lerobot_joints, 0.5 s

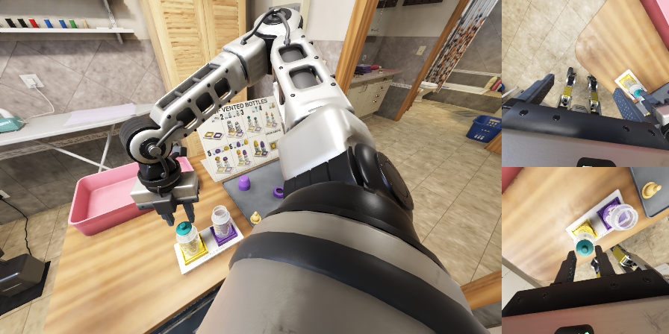R joints -50 129 44 131 -79 65 -60, 330 -208 168, 0 0 -100, -79 -61 0, 35. L joints 113 22 -91 97 112 -94 76, 401 43 304, 0 0 -100, 0 -100 0, 110. Torso joints 482. Base. Head -63 39. Camera 79 -76 506, 35 -70 -62, -89 -45 0
{"right_j1.pos": -49.9, "right_j2.pos": 129.0, "right_j3.pos": 44.4, "right_j4.pos": 131.0, "right_j5.pos": -79.1, "right_j6.pos": 65.5, "right_j7.pos": -59.8, "right_grip.pos": 32, "left_j1.pos": 112.7, "left_j2.pos": 22.2, "left_j3.pos": -91.5, "left_j4.pos": 97.2, "left_j5.pos": 111.7, "left_j6.pos": -94.3, "left_j7.pos": 75.6, "left_grip.pos": 100, "t1.pos": 481.5, "forward.pos": 0.0, "left.pos": 0.0, "turn_left.pos": 0.0, "pan.pos": -63.0, "tilt.pos": 38.6}

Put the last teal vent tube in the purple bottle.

{"right_j1.pos": -36.0, "right_j2.pos": 99.6, "right_j3.pos": 34.0, "right_j4.pos": 135.1, "right_j5.pos": -86.2, "right_j6.pos": 82.9, "right_j7.pos": -69.4, "right_grip.pos": 32, "left_j1.pos": 112.7, "left_j2.pos": 22.2, "left_j3.pos": -91.5, "left_j4.pos": 97.2, "left_j5.pos": 111.7, "left_j6.pos": -94.3, "left_j7.pos": 75.6, "left_grip.pos": 100, "t1.pos": 481.4, "forward.pos": 0.0, "left.pos": 0.0, "turn_left.pos": 0.0, "pan.pos": -62.9, "tilt.pos": 38.6}
